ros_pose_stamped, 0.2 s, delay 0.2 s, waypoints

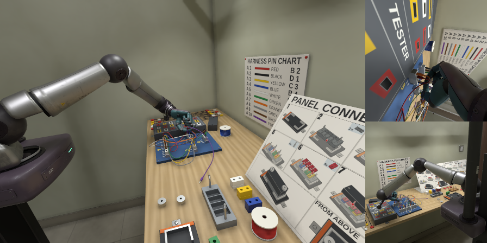R 606 258 62, 0 -82 -57, 100 0 0, 0, tips 17 38 107, 19 53 109, 7 45 63, -10 43 55, -22 42 51. Base. Camera 482 -495 405, 13 93 -35, 98 -18 -12
pose: {position: {x: 0.6063, y: 0.2578, z: 0.0622}, orientation: {x: 0.626, y: 0.628, z: -0.327, w: 0.326}}
gripper: {position: 0.0000}
thumb: {thumb_x: 0.0172, thumb_y: 0.0375, thumb_z: 0.1067}
index: {index_x: 0.0191, index_y: 0.0533, index_z: 0.1087}
middle: {middle_x: 0.0068, middle_y: 0.0452, middle_z: 0.0628}
ring: {ring_x: -0.0097, ring_y: 0.0430, ring_z: 0.0554}
little: {little_x: -0.0220, little_y: 0.0420, little_z: 0.0507}
base: {forward: 0.0000, left: 0.0000, turn_left: 0.000}

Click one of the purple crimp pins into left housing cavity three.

pose: {position: {x: 0.6125, y: 0.2498, z: 0.0580}, orientation: {x: 0.626, y: 0.629, z: -0.328, w: 0.324}}
thumb: {thumb_x: 0.0192, thumb_y: 0.0465, thumb_z: 0.1017}
index: {index_x: 0.0212, index_y: 0.0444, index_z: 0.1027}
middle: {middle_x: 0.0068, middle_y: 0.0452, middle_z: 0.0629}
ring: {ring_x: -0.0098, ring_y: 0.0432, ring_z: 0.0553}
little: {little_x: -0.0212, little_y: 0.0411, little_z: 0.0515}
